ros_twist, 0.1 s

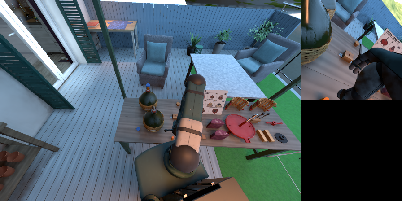R 332 -167 889, 0 1 -100, 82 -57 -1, 54, tips 15 12 124, 21 81 125, 4 81 125. Base. Head -17 52. Camera 12 150 1804, 59 -18 -78, -29 -96 0

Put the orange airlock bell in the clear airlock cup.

twist: {linear: {x: -0.067, y: 0.011, z: -0.152}, angular: {x: 0.00, y: 0.00, z: -0.13}}
gripper: {position: 0.054}
thumb: {thumb_x: 0.000, thumb_y: 0.000, thumb_z: 0.000}
index: {index_x: 0.000, index_y: 0.000, index_z: 0.000}
middle: {middle_x: 0.000, middle_y: 0.000, middle_z: 0.000}
cmd_vel: {linear: {x: 0.000, y: 0.000}, angular: {z: 0.00}}
head: {pan: 0.00, tilt: 0.00}
